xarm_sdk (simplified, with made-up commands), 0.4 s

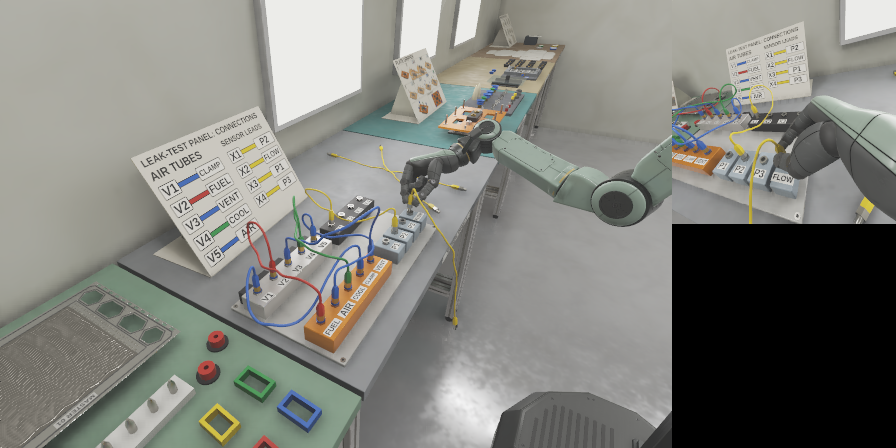R 664 -3 936, -1 78 -63, 100 2 0, 0, tips 19 42 148, 22 67 150, 9 54 75, -14 52 67. Base. Camera 373 808 1410, 45 -70 -55, -85 -53 -2
arm.set_servo_cartesian([663.8, -3.2, 936.2, 179.8, -51.1, 91.3])
arm.set_gripper_position(0)
arm.move_thumb(19.0, 42.1, 147.8)
arm.move_index(21.8, 67.4, 149.9)
arm.move_middle(8.5, 54.0, 75.2)
arm.move_ring(-14.2, 51.8, 67.0)
base.move(0.0, 0.0, 0.0)

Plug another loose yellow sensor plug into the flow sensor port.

arm.set_servo_cartesian([663.8, -3.0, 935.9, 179.9, -51.1, 91.2])
arm.move_thumb(25.6, 67.1, 137.7)
arm.move_index(26.8, 43.2, 139.0)
arm.move_middle(8.5, 53.6, 75.9)
arm.move_ring(-14.2, 51.8, 66.9)
base.move(0.1, 0.0, 0.0)
